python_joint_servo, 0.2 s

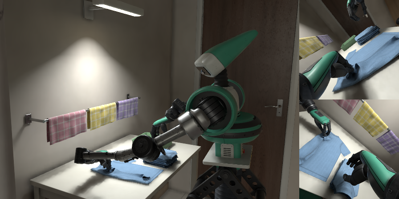R joints 67 41 -77 141 35 -106 92, 349 -62 981, 1 0 -100, 100 -9 1, 32, tips 15 23 124, 21 70 125, 4 70 125, -12 71 122, -28 73 109. L joints 54 16 -26 34 95 -90 -101, 554 117 853, -4 -48 -88, 8 87 -48, 0, tips 13 -49 123, 22 -46 124, 1 -53 128, -13 -47 122, -28 -49 109. Torso joints 295. Base. Camera -149 1234 1414, 39 -91 -15, -92 -40 1
right.servo_j([1.178, 0.721, -1.345, 2.468, 0.607, -1.851, 1.597])
right.gripper.move(0.032)
right.move_thumb(0.015, 0.023, 0.124)
right.move_index(0.021, 0.070, 0.125)
right.move_middle(0.004, 0.070, 0.125)
right.move_ring(-0.012, 0.071, 0.122)
right.move_little(-0.028, 0.073, 0.109)
left.servo_j([0.947, 0.278, -0.457, 0.599, 1.665, -1.572, -1.755])
left.gripper.move(0.000)
left.move_thumb(0.013, -0.049, 0.123)
left.move_index(0.022, -0.046, 0.124)
left.move_middle(0.001, -0.053, 0.128)
left.move_ring(-0.013, -0.047, 0.122)
left.move_little(-0.028, -0.049, 0.109)
torso.move(0.295)
base.move(0.000, 0.000, 0.000)

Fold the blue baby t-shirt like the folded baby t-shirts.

right.move_ring(-0.012, 0.071, 0.121)
left.servo_j([0.949, 0.276, -0.457, 0.592, 1.664, -1.571, -1.760])
left.move_thumb(0.021, -0.085, 0.102)
left.move_index(0.018, -0.026, 0.114)
left.move_middle(0.006, -0.036, 0.119)
